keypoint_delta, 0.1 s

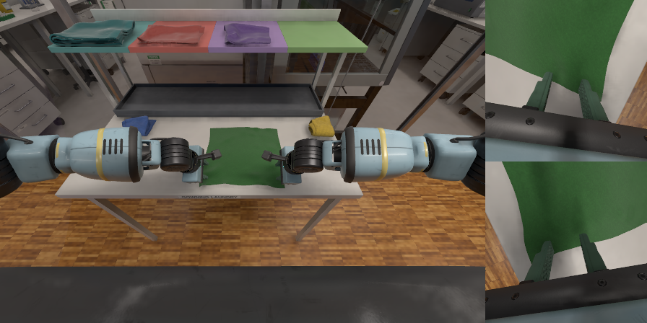R 132 513 362, -14 90 42, 0 -42 91, 40. L -138 513 367, 14 90 42, 0 42 -91, 41. Base. Head 0 52. Camera 1346, 0 78 62, 100 0 0

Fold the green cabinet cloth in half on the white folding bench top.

R499508501500500500500500500 L500509501500500500500500500 B500500500 E500500
